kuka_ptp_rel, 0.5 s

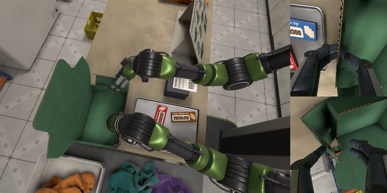R joints -17 31 79 -30 -87 -64, 750 -55 119, 57 30 -77, -8 95 31, 54, tips 0 -38 146, 12 34 146, -12 33 146. L joints -9 24 85 -2 -64 -164, 685 107 61, 8 -15 -98, 100 6 7, 0, tips 0 6 143, 12 -8 145, -12 -7 146. Torso joints 588. Base. Camera 590 201 727, 3 -34 -94, -97 -24 5

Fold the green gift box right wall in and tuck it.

R: PTP_REL {A1 2.47, A2 0.98, A3 1.07, A4 11.34, A5 -1.92, A6 0.38}
R: GRIP(54.9)
R: SET_thumb({thumb_x 0.0, thumb_y 1.6, thumb_z -0.2})
